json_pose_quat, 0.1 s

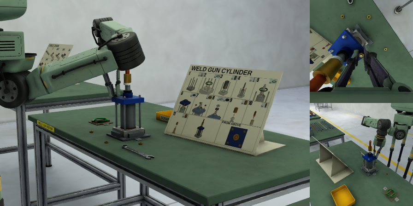R 627 95 172, 11 -10 -99, -72 68 -15, 13. Base. Camera -196 -1355 408, 56 81 -17, 82 -57 0
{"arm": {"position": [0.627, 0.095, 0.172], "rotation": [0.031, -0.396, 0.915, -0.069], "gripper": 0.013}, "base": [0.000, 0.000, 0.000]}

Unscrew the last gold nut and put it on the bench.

{"arm": {"position": [0.628, 0.094, 0.172], "rotation": [0.020, -0.489, 0.869, -0.073], "gripper": 0.028}}
